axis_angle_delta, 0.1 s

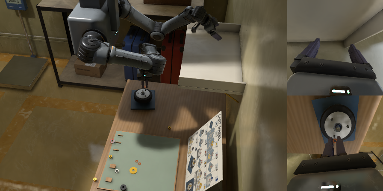R 245 87 108, 0 0 -100, -98 -22 0, 14. L 662 243 462, 59 38 -71, -22 92 31, 94. Base. Camera 529 -1406 1459, -14 71 -69, 98 18 -2

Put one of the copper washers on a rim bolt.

right position: 0.3 -0.2 -0.9; gripper: 0.7
left position: 0.0 0.0 0.0
base: 0.0 0.0 0.0
